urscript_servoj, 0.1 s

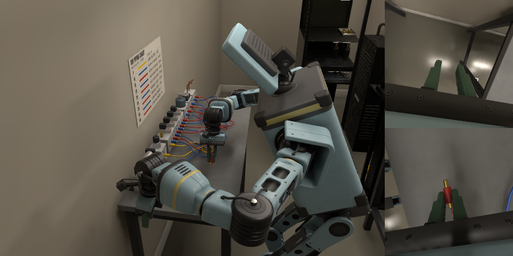R joints 87 39 -73 123 74 -82 -12, 389 -77 73, -1 32 -95, 100 3 0, 13. L joints 123 75 -92 103 89 -86 29, 496 449 187, 17 0 -98, 1 -100 0, 28. Torso joints 418. Base. Camera 158 1127 916, 22 -85 -48, -97 -23 -4
servoj([1.5136, 0.6766, -1.2754, 2.1532, 1.2976, -1.4293, -0.2127]) # right
rq_move(224) # right
servoj([2.1469, 1.3063, -1.6048, 1.7905, 1.5448, -1.5002, 0.4979]) # left
rq_move(189) # left
set_torso([0.418])
set_base([0.000, 0.000, 0.0000])

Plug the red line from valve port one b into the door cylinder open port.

servoj([1.5211, 0.5858, -1.2669, 2.0759, 1.2090, -1.4271, -0.0030]) # right
rq_move(255) # right
servoj([2.1490, 1.3074, -1.6032, 1.7913, 1.5460, -1.5018, 0.4976]) # left
